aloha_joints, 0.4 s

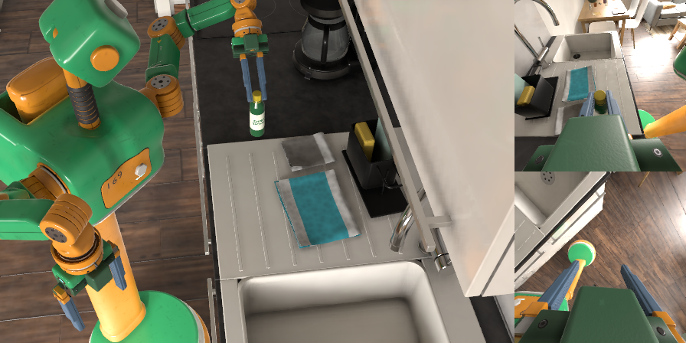R joints 152 35 -129 62 -49 115 -161, 346 -251 290, 0 0 -100, 0 -100 0, 80. L joints 96 138 -72 97 144 -98 -68, 186 360 196, 61 -55 -57, -67 -74 0, 21. Torso joints 819. Camera 843 -475 1195, -40 50 -77, 79 62 0
[1.674, 2.405, -1.255, 1.698, 2.507, -1.708, -1.188, 0.26, 2.645, 0.609, -2.249, 1.074, -0.861, 2.009, -2.816, 1.00, 0.819]

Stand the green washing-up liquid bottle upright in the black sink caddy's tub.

[1.637, 2.309, -1.129, 1.747, 2.425, -1.496, -0.897, 0.00, 2.645, 0.609, -2.249, 1.072, -0.861, 2.010, -2.817, 1.00, 0.818]
